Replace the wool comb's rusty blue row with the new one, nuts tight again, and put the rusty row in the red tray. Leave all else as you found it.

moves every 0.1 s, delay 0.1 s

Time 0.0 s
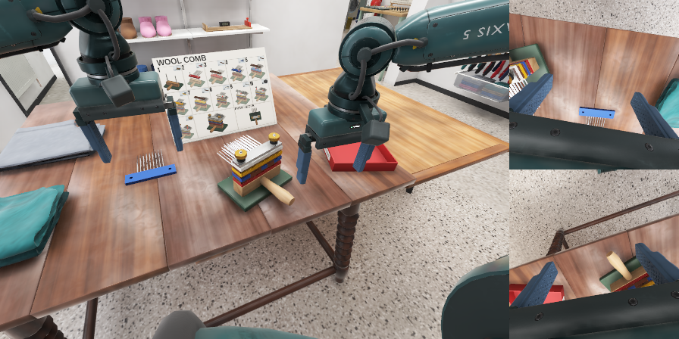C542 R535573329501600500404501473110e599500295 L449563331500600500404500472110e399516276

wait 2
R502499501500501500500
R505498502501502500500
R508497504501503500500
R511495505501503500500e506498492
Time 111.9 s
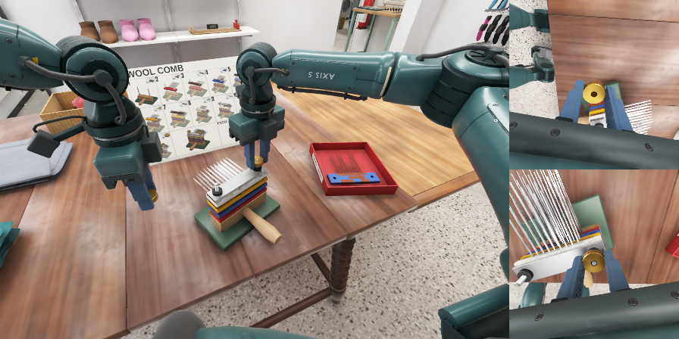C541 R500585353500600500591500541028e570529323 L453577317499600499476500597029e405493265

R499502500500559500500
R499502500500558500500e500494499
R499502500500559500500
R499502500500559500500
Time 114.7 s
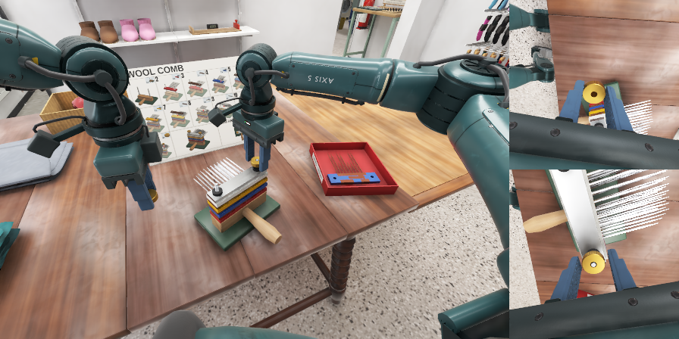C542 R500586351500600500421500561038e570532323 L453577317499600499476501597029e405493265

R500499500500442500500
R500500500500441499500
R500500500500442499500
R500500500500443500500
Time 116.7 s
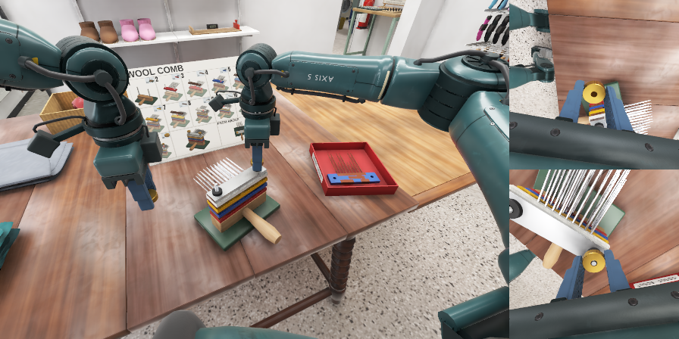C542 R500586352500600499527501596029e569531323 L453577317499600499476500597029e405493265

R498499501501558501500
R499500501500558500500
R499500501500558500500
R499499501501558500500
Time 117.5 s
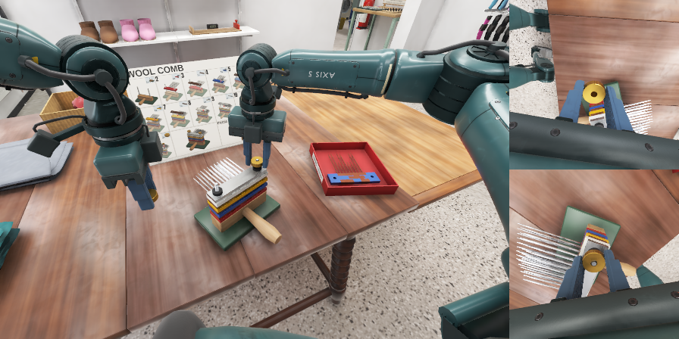C541 R500586353500600500594500465029e569528323 L453577317499600499476500597029e405493265

R499499501500558500500
R499499501500558500500e498492499
R500499501500558500500
R500499501500554500500
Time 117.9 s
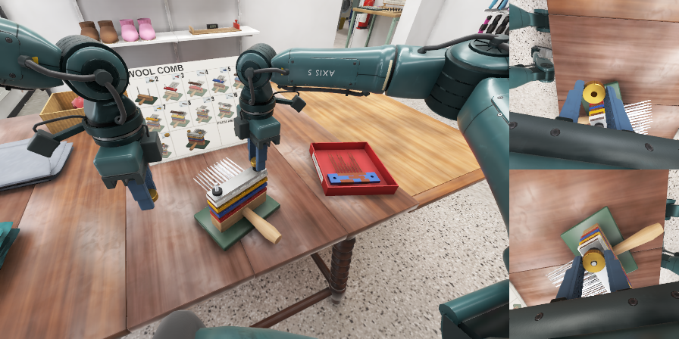C542 R501586353500600500531500405029e569526323 L453577317499600499476500597029e405493265

R500499501500533500500
R500499500500512500500
hold
hold
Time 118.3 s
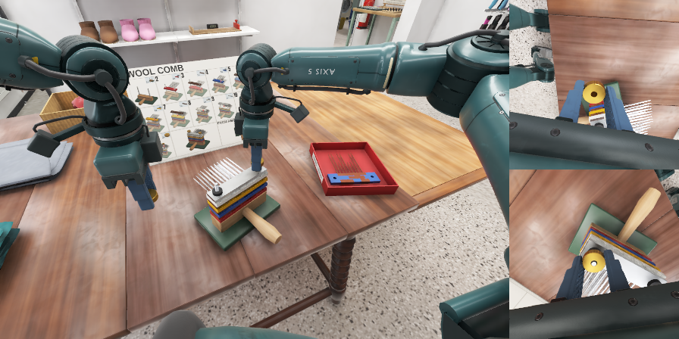C542 R501586352500600500491500400029e569525322 L453577317499600499476501597029e405493265

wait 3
R500498500
hold
hold
R500498499500475500515
R500498499500451500510
R500500499500443499500
R500502500500442499500
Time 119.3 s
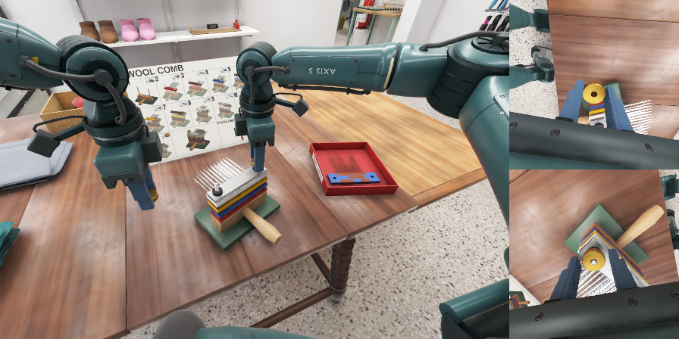C541 R501585353500600501538501407040e569527323 L453577317499600499476500597029e405493265

R500501500500442500500
R500500500500442500500
R500500500500442500500e500500500
R500500500500441500500
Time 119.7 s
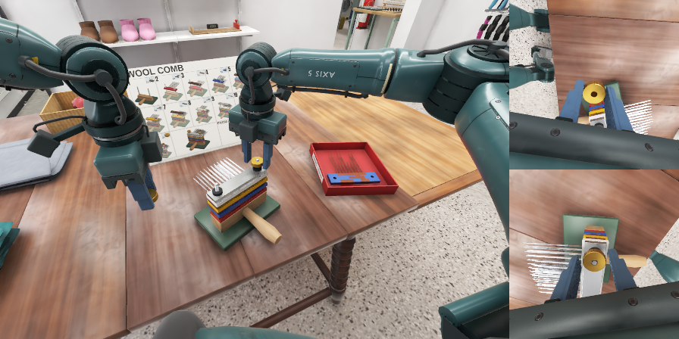C542 R500585353500600501596500470039e569528323 L453577317499600499476500597029e405493265

R500500500500441500500
R500501500500441500500
R500501500500443500500
R500500500500442500500
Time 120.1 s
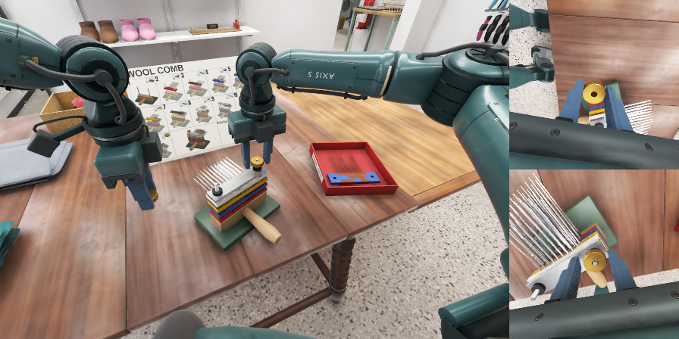C542 R499585352499600500583500556039e570530323 L453577317499600499476500597029e405493265

R500500500500441500500
R500500500500442500500
R500500500500442500500e500500500
R500500500500442500500
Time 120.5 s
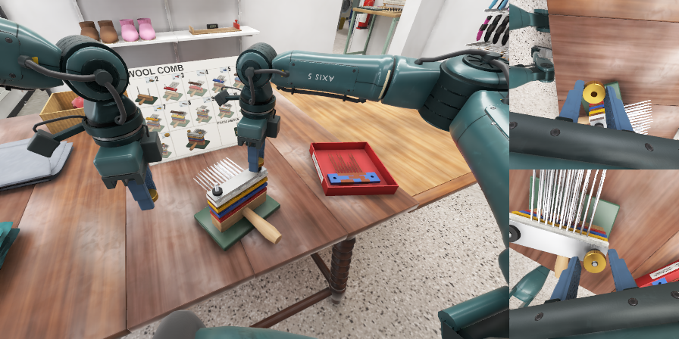C542 R499585352500600500519500598039e570532323 L453577317499600499476500597029e405493265

R500500500500441500500
R500500500500442500500
R500500500500442500500
R500499500500443500500
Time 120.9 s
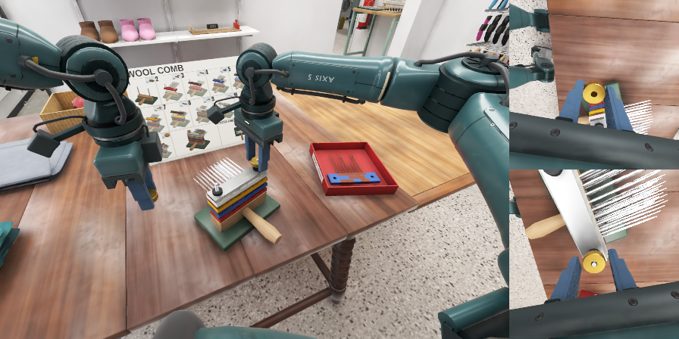C542 R500586351500600500436500577039e570532323 L453577317499600499476500597029e405493265

R500499500500442499500
R500500500500441499500e499499500
R500500500500441500500
R500500500500442500500
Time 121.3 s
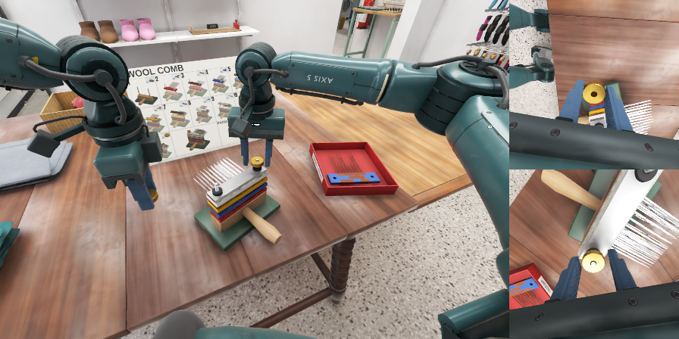C542 R501585351501600500401501488039e570533323 L453577317499600499476501597029e405493265

R500500500500442500500
R500500500500450500461
R500500500500491500500
R500501500500534500500
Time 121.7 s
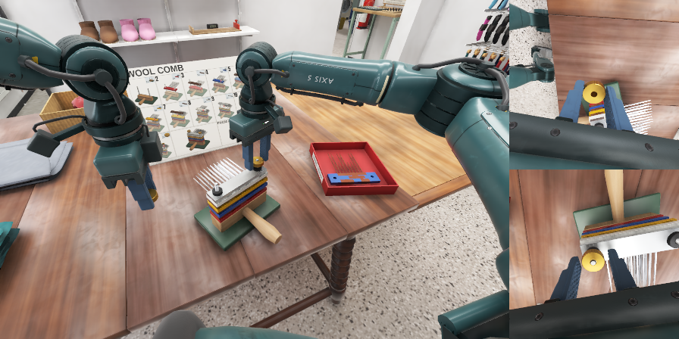C542 R501585352500600501434501425032e570534323 L453577317499600499476500597029e405493265

R499500499500554500500e499496500
R499500499500558500500
R499500499500558500500
R499500499500559500500
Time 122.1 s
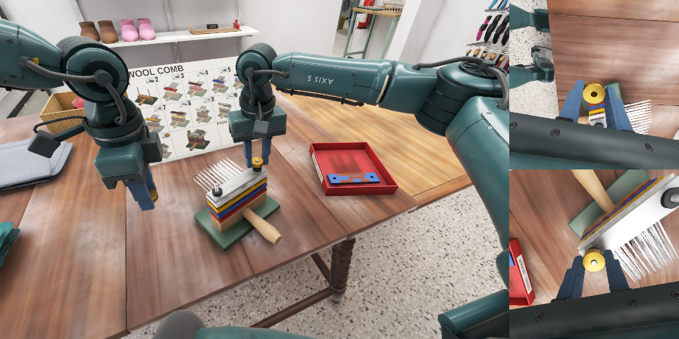C542 R501586352501600500401501483028e570534323 L453577317499600499476500597029e405493265

R499500498500558500500e501495499
R499500498500558501500
R499500498500558501500
R498500499500558501500
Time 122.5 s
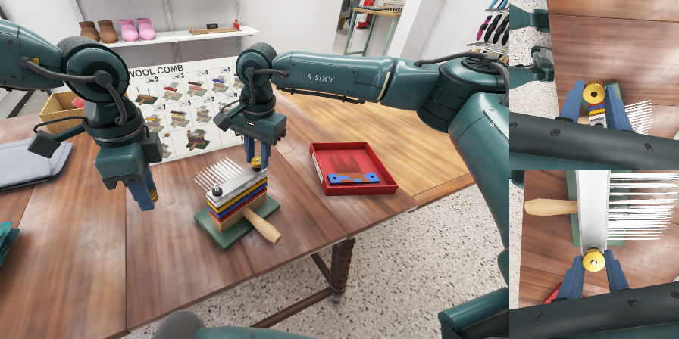C542 R500585351501600500433501574028e570532323 L453577317499600499476501597029e405493265

R498501499500558501500
R498501499500558501500
R498501499500558500500e500494499
R498501499501558500500
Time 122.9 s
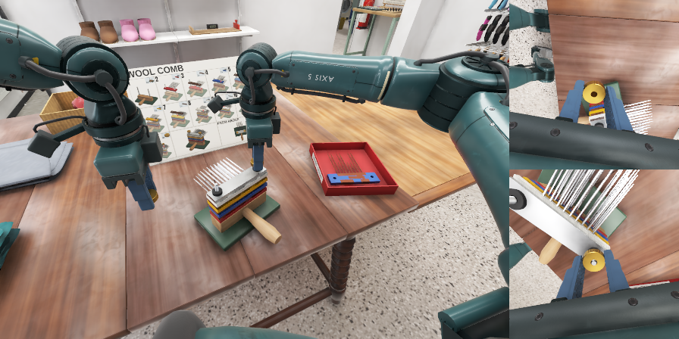C542 R500586352500600499504501600028e570532323 L453577317499600499476500597029e405493265

R498501500501559500500
R498501500501559500500
R498501500501559500500
R498501500501558500500
